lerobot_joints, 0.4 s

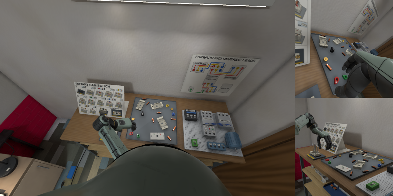R joints -52 6 96 -38 -108 94, 434 247 99, 0 0 -100, 61 -79 0, 59, tips 20 16 149, 27 93 150, 5 94 150, -16 94 145. Torso joints 844. Base. Camera 103 16 953, 60 13 -79, 21 -98 0
{"j1.pos": -51.5, "j2.pos": 6.3, "j3.pos": 95.8, "j4.pos": -37.8, "j5.pos": -108.0, "j6.pos": 93.9, "grip.pos": 51, "thumb_x.pos": 19.6, "thumb_y.pos": 15.7, "thumb_z.pos": 148.7, "index_x.pos": 26.9, "index_y.pos": 93.2, "index_z.pos": 149.8, "middle_x.pos": 5.3, "middle_y.pos": 93.9, "middle_z.pos": 149.7, "ring_x.pos": -15.8, "ring_y.pos": 94.1, "ring_z.pos": 145.2, "t1.pos": 843.8, "forward.pos": 0.0, "left.pos": 0.0, "turn_left.pos": 0.0}

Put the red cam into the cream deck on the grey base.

{"j1.pos": -48.5, "j2.pos": 8.0, "j3.pos": 89.8, "j4.pos": -36.3, "j5.pos": -110.2, "j6.pos": 104.4, "grip.pos": 42, "thumb_x.pos": 19.6, "thumb_y.pos": 22.0, "thumb_z.pos": 148.7, "index_x.pos": 26.9, "index_y.pos": 89.0, "index_z.pos": 149.8, "middle_x.pos": 5.3, "middle_y.pos": 89.3, "middle_z.pos": 149.6, "ring_x.pos": -15.8, "ring_y.pos": 90.1, "ring_z.pos": 145.2, "t1.pos": 843.8, "forward.pos": 0.3, "left.pos": 0.0, "turn_left.pos": 0.0}
